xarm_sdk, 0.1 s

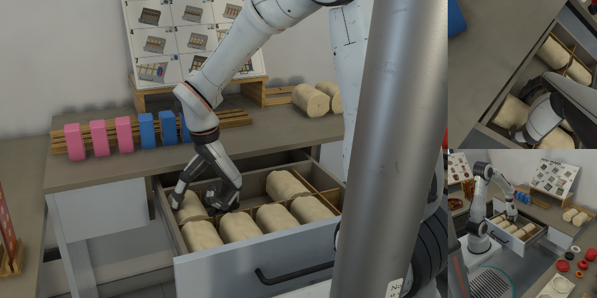R 498 152 50, -3 50 -86, 0 -86 -50, 80, tips 21 15 176, 34 116 178, 9 117 178, -14 57 94, -30 55 85. Base. Camera -231 335 583, 85 -30 -44, -34 -94 -1
arm.set_servo_cartesian([498.2, 152.1, 49.9, -149.9, 1.7, 0.8])
arm.set_gripper_position(501)
arm.move_thumb(21.4, 14.9, 176.5)
arm.move_index(33.6, 116.1, 178.0)
arm.move_middle(9.3, 117.0, 178.3)
arm.move_ring(-14.0, 57.2, 93.6)
arm.move_little(-30.5, 54.9, 84.6)
base.move(0.0, 0.0, 0.0)

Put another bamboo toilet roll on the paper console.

arm.set_servo_cartesian([498.2, 152.0, 49.5, -150.0, 1.6, 0.8])
arm.set_gripper_position(492)
arm.move_thumb(21.5, 16.1, 176.1)
arm.move_index(33.6, 116.2, 178.0)
arm.move_middle(9.2, 117.0, 178.2)
arm.move_ring(-14.0, 57.3, 93.7)
arm.move_little(-30.1, 54.9, 84.7)
base.move(-0.2, 0.0, 0.0)
